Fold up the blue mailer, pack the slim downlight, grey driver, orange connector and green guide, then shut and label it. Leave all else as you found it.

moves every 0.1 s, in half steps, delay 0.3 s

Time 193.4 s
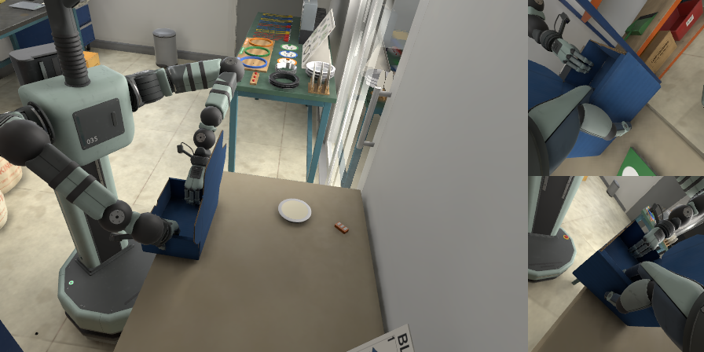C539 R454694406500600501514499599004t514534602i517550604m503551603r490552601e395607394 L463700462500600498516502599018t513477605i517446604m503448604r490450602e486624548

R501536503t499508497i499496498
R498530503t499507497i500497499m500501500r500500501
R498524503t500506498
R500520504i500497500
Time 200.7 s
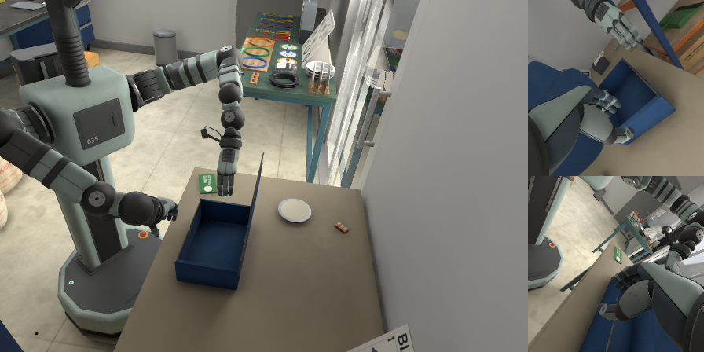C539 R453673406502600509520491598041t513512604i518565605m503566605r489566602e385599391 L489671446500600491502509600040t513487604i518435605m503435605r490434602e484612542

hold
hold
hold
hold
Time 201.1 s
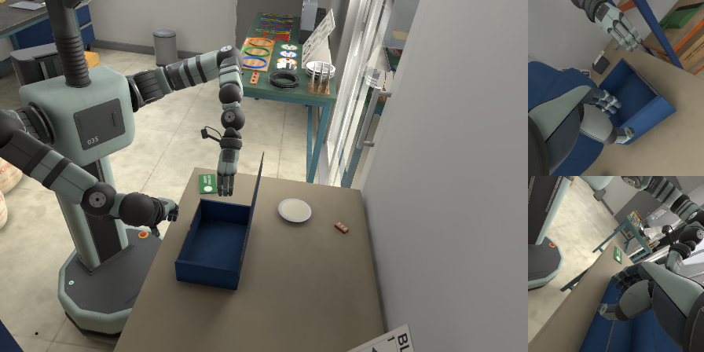C539 R453673406502600509520491598041t513512604i518565605m503566605r489566602e385599391 L489672445500600491502509600040t513487604i518435605m503435605r490434602e484612542

Lt500501500i500497500m501499500
Lt499511501i500485499m500491500r500497500
Lt500527497i500470493m500481498r500485499
Lt499536489i500464488m500466492r500473496
Lt498532485i500471486m500464487r500465490
Lt499519487i500483490r500470487
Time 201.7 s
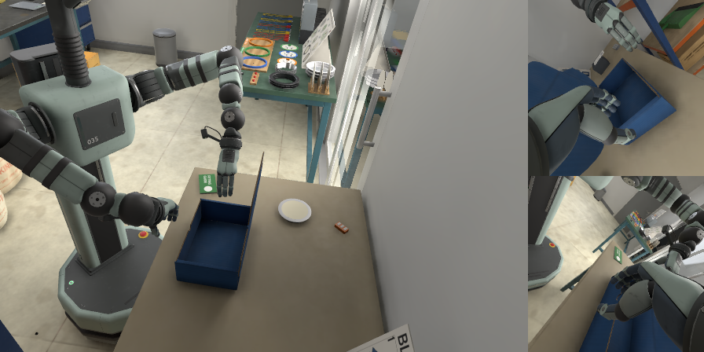C539 R453673406502600509520491598041t513512604i518565605m503566605r489566602e385599391 L489672445500600491502509600053t512493605i518425605m503430605r489432602e484612542

Lt501508493m500487492
L497498501t502503496r500492494
hold
L503496523500496500500t500501499
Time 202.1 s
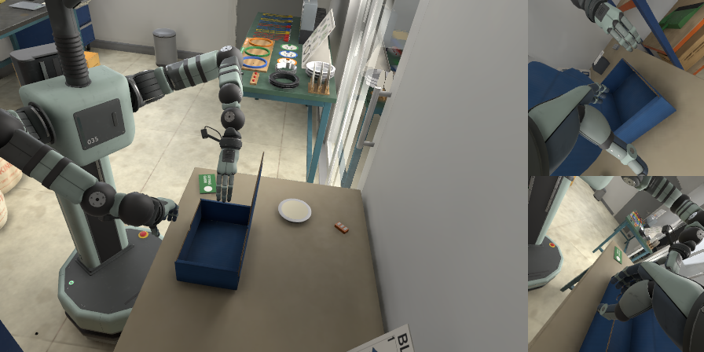C539 R453673406502600509520491598041t513512604i518565605m503566605r489566602e385599391 L489672445500600491502509600081t511529591i518391591m503392593r489394592e484612542

L515494563500492500500
L526494595503486499500
L531496603503484499500
L540496599502482501500
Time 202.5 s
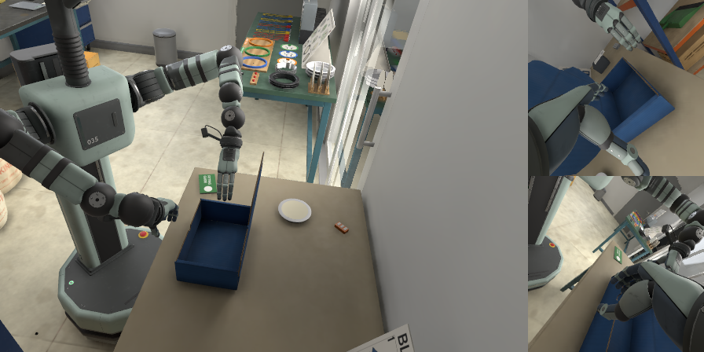C539 R453673406502600509520490598041t513512604i518565605m503566605r489566602e385599391 L491671451500600491499509600081t513531589i518390590m503389591r489389588e483613548

L548500589503480502500
L565504576504476500500
L580510554504474500500
L590516528504474500500
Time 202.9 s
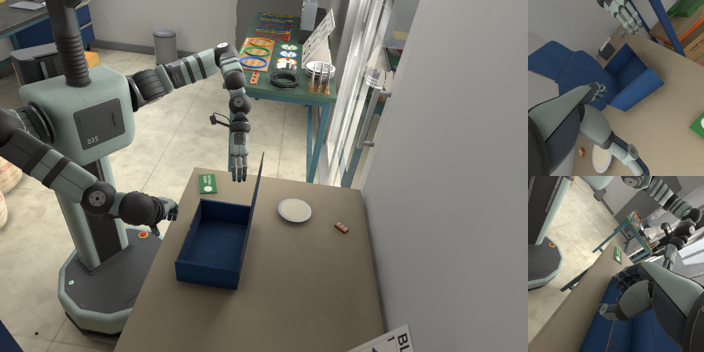C539 R453673406502600509520491598041t513512604i518565605m503566605r489566602e385600391 L500671472500600493486507599081t512531589i518390590m503389591r489389588e478618565

L593522498504476500500e524496458
L592524472504478500500
L588526454503480499500
L581526442503482499500
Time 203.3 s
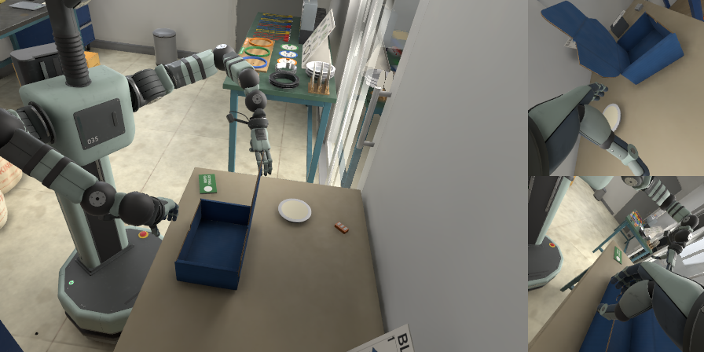C539 R453673406502600509520491598041t513512604i518565605m503566605r489566602e385600391 L518674478501600496468504595081t512531589i518390590m503389591r489389588e479619563

L574526434501484498500
L571524428501484498500
L568524426501486498500
L549518438501490498500
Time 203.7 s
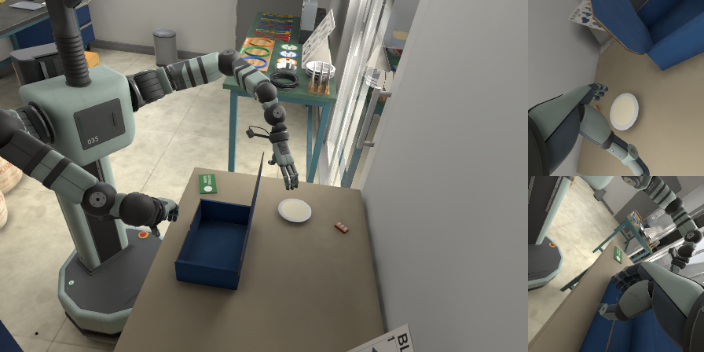C539 R453673406502600509520491598041t513512604i518565605m503566605r489566602e385599391 L534679469500600498457502590081t512531589i518390590m503389591r489389588e484618550

L521510466
L502500492498498499500
hold
hold
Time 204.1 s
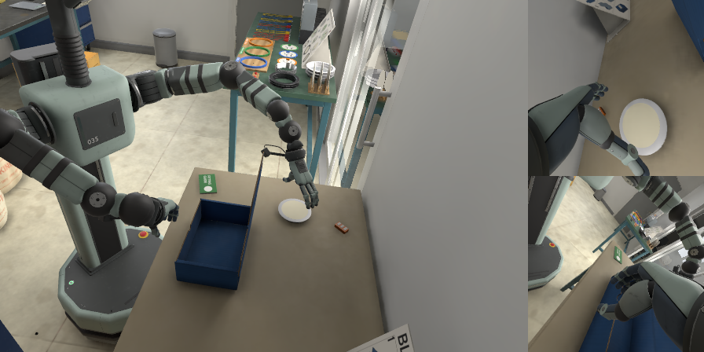C539 R453673406502600509520491598041t513512604i518565605m503566605r489566602e385599391 L547684456500600499450501586081t512531589i518390590m503389591r489389588e488619529

hold
hold
L499500497
hold
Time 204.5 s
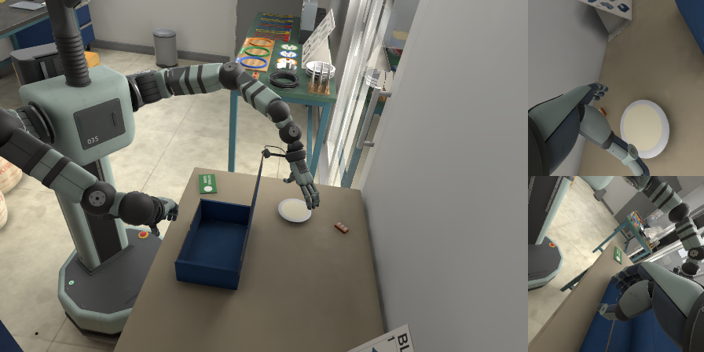C539 R453673406502600509520491598041t513512604i518565605m503566605r489566602e385599391 L547684456501600498449502586081t512531589i518390590m503389591r489389588e488620527

hold
hold
L498522499
L498548499
L498560499
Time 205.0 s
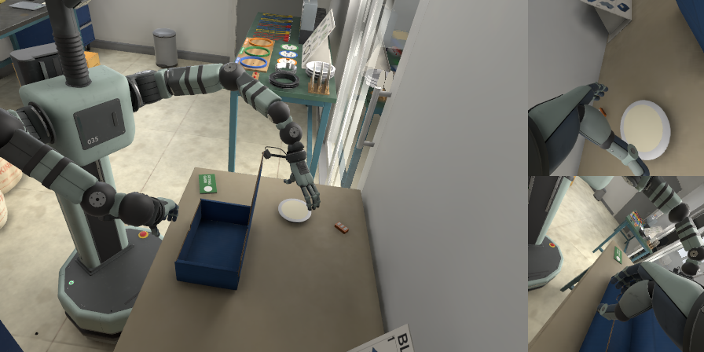C539 R453673406502600509520491598041t513512604i518565605m503566605r489566602e385599391 L547685455501600498449502586081t512531589i518390590m503389591r489389588e488620527

L499552497
L498540499
L497528501e503528495
L497524501
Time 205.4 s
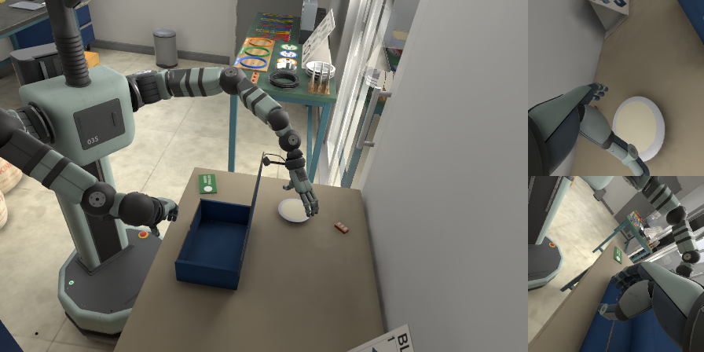C539 R453673406502600509520491598041t513512604i518565605m503566605r489566602e385599391 L547693455501600498449502586081t512531589i518390590m503389591r489389588e489624526

L497524501
hold
L497502501
hold
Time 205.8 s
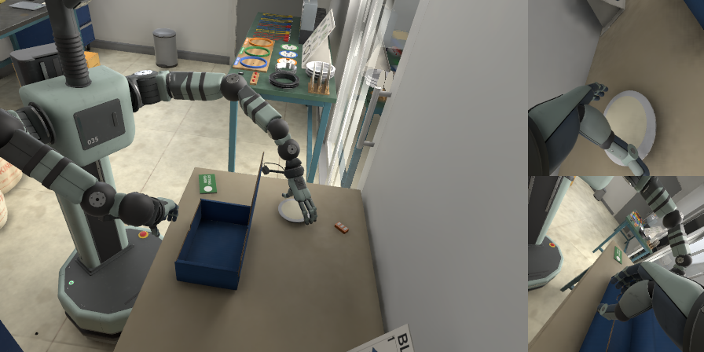C539 R453673406502600509520491598041t513512604i518565605m503566605r489566602e385599391 L547701455501600498449502586081t512531589i518390590m503389591r489389588e489630525

Lt500497503i500504503m500504503r500503503
Lt500494506i500507506m500507506r500507506
Lt500490508i500510508m500510508r500510508
Lt500494506i500506505m500506505r500505504
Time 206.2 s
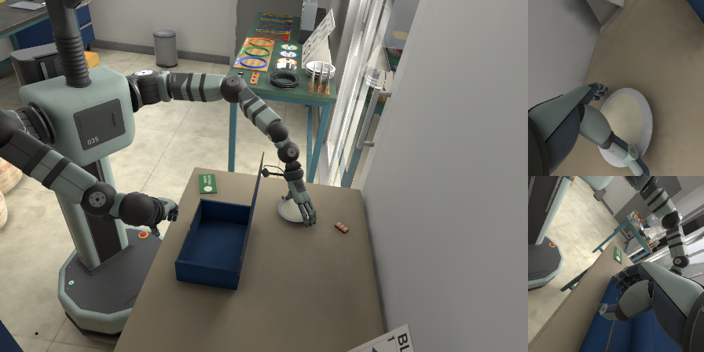C539 R453673406502600509520491598041t513512604i518565605m503566605r489566602e385599391 L547702455501600498449502586081t512531589i518390590m503389591r489389588e489630525

Lt500500499i500499498m500498497r500502501
Li500497497
Lt500499500i500502501m500501500r500501501
Lt500496502i500503502m500503502r500504503
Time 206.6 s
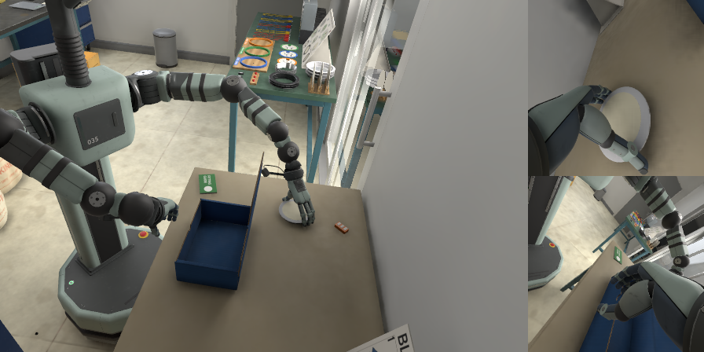C539 R453673406502600509520491598041t513512604i518565605m503566605r489566602e385599391 L547702455501600498449502586081t512525596i518399597m503398598r489398595e489630525

Lt500496503
hold
hold
Lt500498501m500500501r500501500
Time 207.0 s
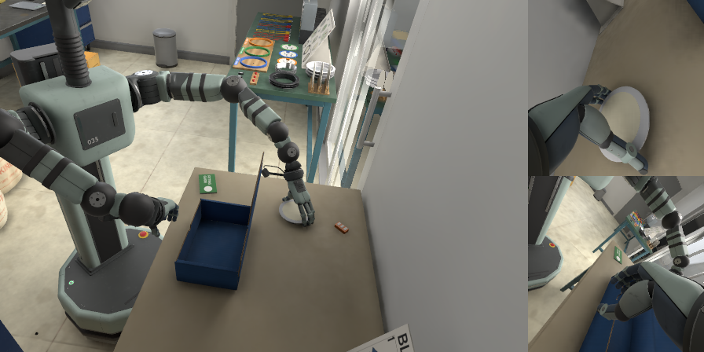C539 R453673406502600509520491598041t513512604i518565605m503566605r489566602e385599391 L547702455501600498449502586081t513525595i518399597m503397596r489400596e489630525

Li500501501
Lm500501501r500501501
Lt500498501i500503501m500502501r500502501
Lt500497502i500503502m500503502r500502502
Lr500502501
Lr500501500
Lt500496502i500504502m500502501r500502501
Lr500501500
Lm500502501
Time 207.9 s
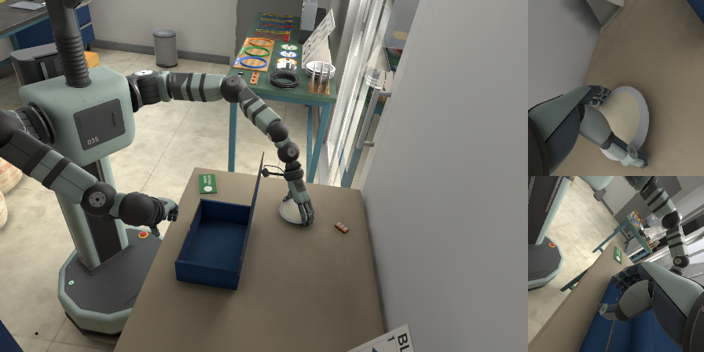C539 R453673406502600509520491598041t513512604i518565605m503566605r489566602e385599391 L547702455501600498449502586081t513521598i518401598m503400599r489403598e489630525

hold
hold
Lt499497501i499504502r501500500
hold
hold
L496500502
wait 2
L481500510500494500500t499498501r500502501
L464500519500488500500
L452498528500484500500
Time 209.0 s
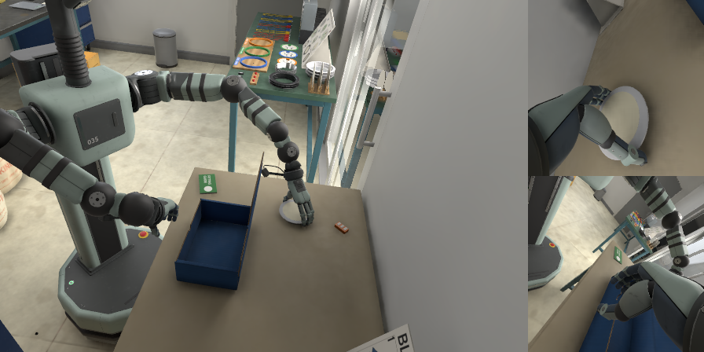C539 R453673406502600509520491598041t513512604i518565605m503566605r489566602e385599391 L547702455501600498449502586081t513519598i518401598m503401600r490403598e489630525

L448498530500482500500
L446498531500480500500
L445498528502480501500
L445498528502480501500
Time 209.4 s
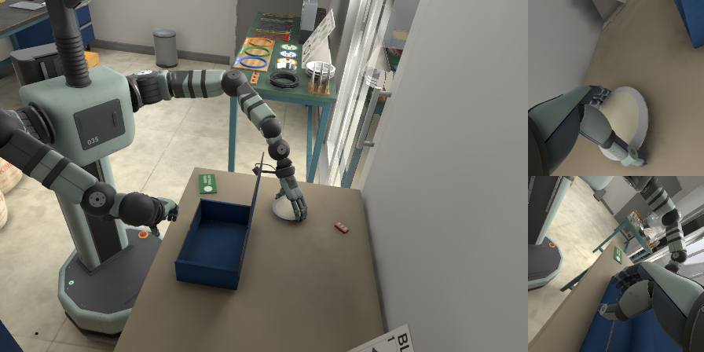C539 R453673406502600509520491598041t513512604i518565605m503566605r489566602e385599391 L539702460501600498440502580081t512520598i518401598m503401600r489403598e489628536

L445498528500482500500
L444500530500482500500t501498501i500504502r500502501
L443500532500480500500
L444500530500480500500e494502522
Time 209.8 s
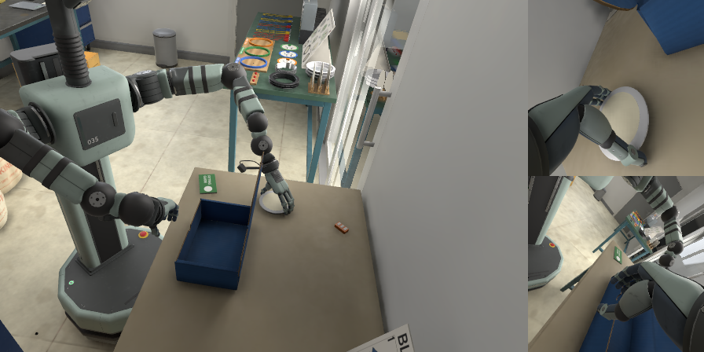C539 R453673406502600509520491598041t513512604i518565605m503566605r489566602e385599391 L529702465501600499431502572081t512520598i518401598m503401600r489403598e488626543

L445500528502480501500e496502516
L445500528502480501500e497500510
L446498529500482500500t498498501r501502501e497498510
L453500526500484500500e498496503
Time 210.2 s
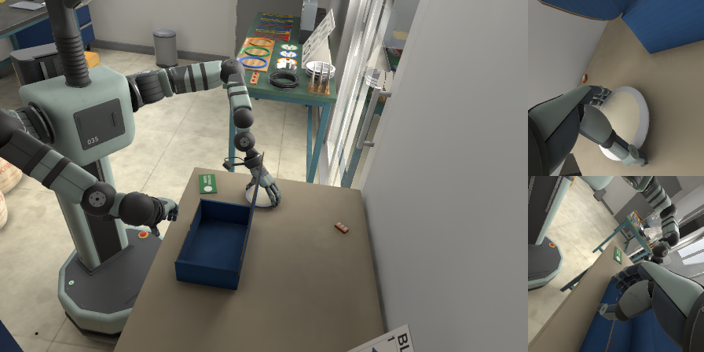C539 R453673406502600509520491598041t513512604i518565605m503566605r489566602e385599391 L518702472502600498421502561081t513520598i518401599m503401600r489404599e486626550

L463500520500488500500t498498501i500502501e500500500
L478500510502494501500t501499500i500501500m500501500r500501500
Lt501500500i500499500m500499500r499500500
Lt500501499i500499499m500499499r500499499
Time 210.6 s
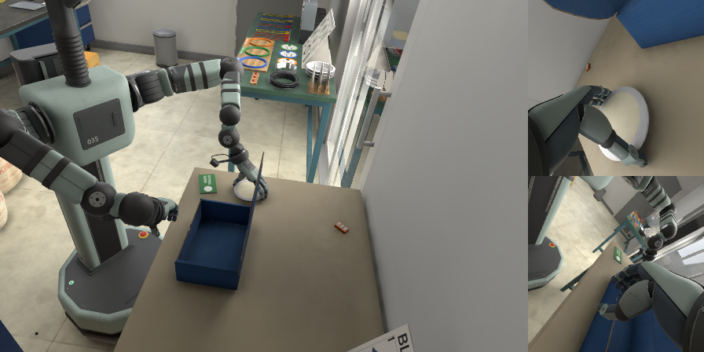C539 R453673406502600509520491598041t513512604i518565605m503566605r489566602e385599391 L508702477502600499414502551081t512520598i518401599m503401600r489404599e485626553

Lt498501499i500499499m500499499r500499499
Lt499502499i500499499m500498499r500498499
Lt500503498i500497498m500496498r500497498
Lt501507494i500494495m500493495r500492494
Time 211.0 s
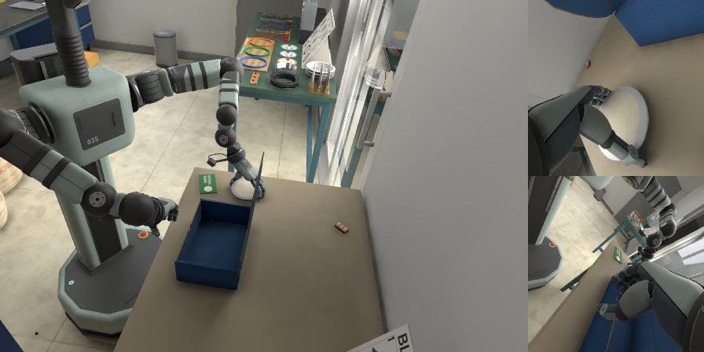C539 R453673406502600509520491598041t513512604i518565605m503566605r489566602e385600391 L507702478501600499413501549081t513521598i518400598m503400599r489403598e485626553

Lt501508493i500491493m500491493r500488491
Lt500506494m500493494r500490492
hold
hold
hold
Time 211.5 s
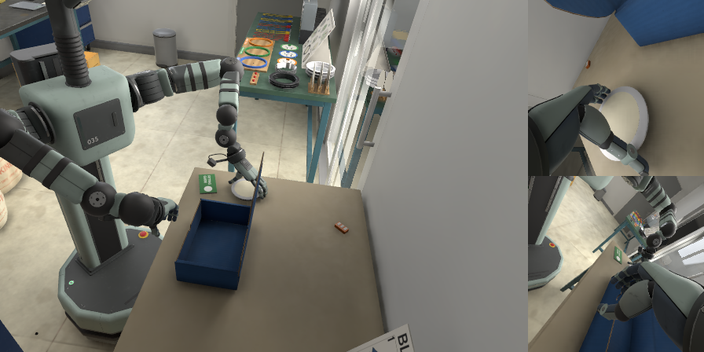C539 R453673406502600509520491598041t513512604i518565605m503566605r489566602e385600391 L507702478501600499413501549081t513528592i518394593m503393594r489395592e485626553

Lr501500500
L497496501
L497488501
L497480501
L497476501
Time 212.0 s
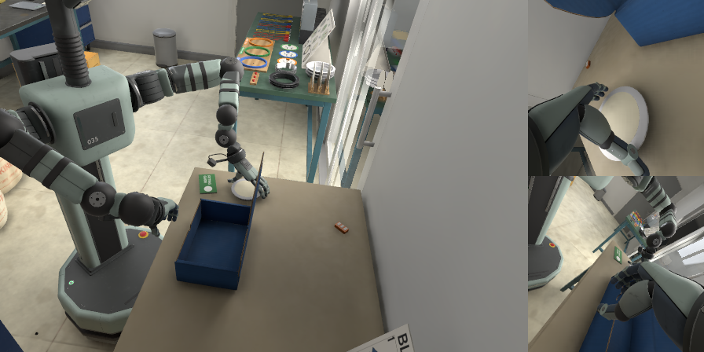C539 R453673406502600509520491598041t513512604i518565605m503566605r489566602e385599391 L507702478501600499413501549081t512531589i518390590m503389591r489389588e485626553

L496472500
L498452499
L498430499
L497414501
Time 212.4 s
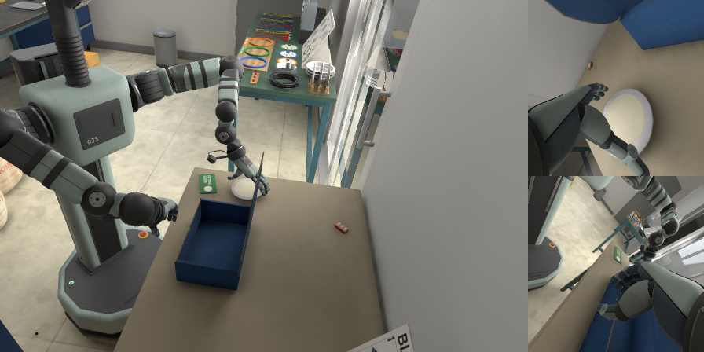C539 R453673406502600509520491598041t513512604i518565605m503566605r489566602e385599391 L507698478501600499413501549081t512531589i518390590m503389591r490389588e484624553

L496416502
L497446501
L498478499
hold
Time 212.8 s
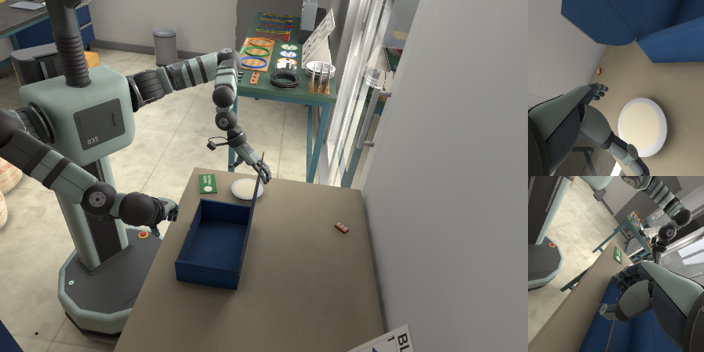C539 R453673406502600509520491598041t513512604i518565605m503566605r489566602e385600391 L507682479501600499413502549081t512531589i518390590m503389591r490389588e482617555

hold
hold
hold
Lt504498502
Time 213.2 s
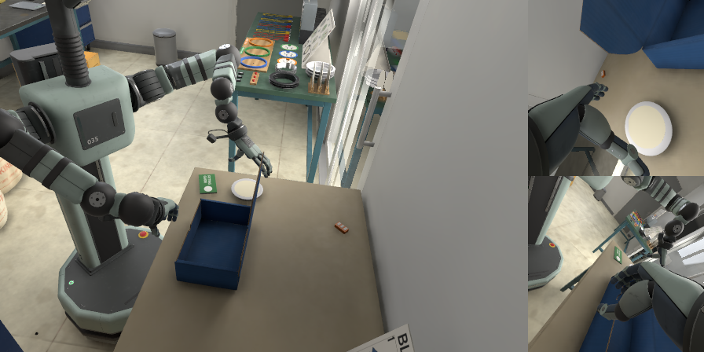C539 R453673406502600509520491598041t513512604i518565605m503566605r489566602e385600391 L507679478501600499413501549081t512531589i518390590m503389591r490389588e482615555

Lt529479509i501497498m500497500r499499500
Lt551451504i503494495m501492500r498498499
Lt551424488i504492493m501485496r497492496
Lt522412470i503493493m501486495r497492496
Lt487426468i502496496m500493497
Lt475455479m500499500
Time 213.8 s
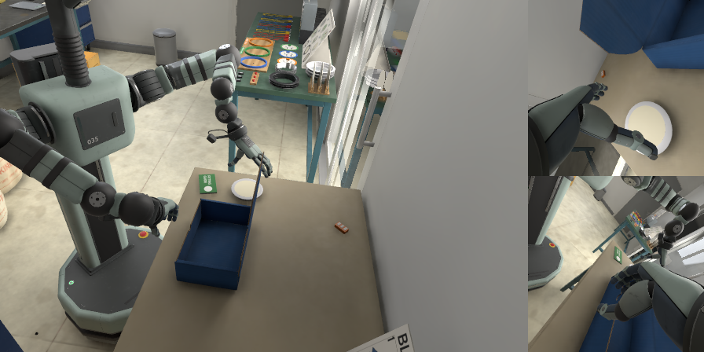C539 R453673406502600509520491598041t513512604i518565605m503566605r489566602e385600391 L507679478501600499413501549081t541513597i519387588m503385591r489388588e482615555

Lt482483493m500499499r499498498
Lt491494499m500499499
Rt504502501i500504500 Lt494498501
Rt525515499i501516499m500509502r500504500
